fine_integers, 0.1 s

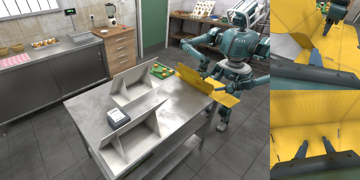R 474 -43 836, 15 0 -99, 2 -100 0, 50. L 489 124 868, 22 -81 -54, -97 -16 -16, 0. Base. Camera 1556 527 1634, -46 -65 -60, -79 61 -6
47409,-4291,83624,-31297,-306,-2415,5006,48856,12383,86756,17484,-16225,11085,0,0,0,0

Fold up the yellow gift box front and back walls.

47348,-4443,83127,-31355,-308,-2338,5011,45773,16372,87263,16572,-15346,11373,0,3,2,1
